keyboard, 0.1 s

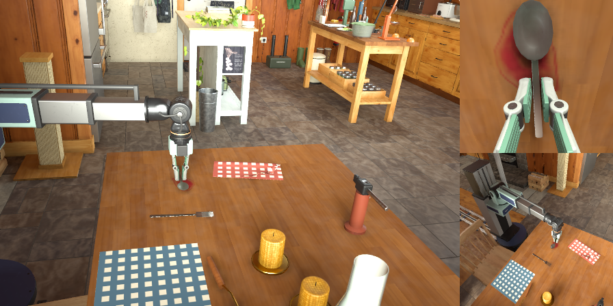R -129 643 1172, 0 100 0, -97 0 -23, 11. Base. Camera 1418, 2 43 90, 100 -5 0

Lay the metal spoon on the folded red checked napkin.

> r10 x11
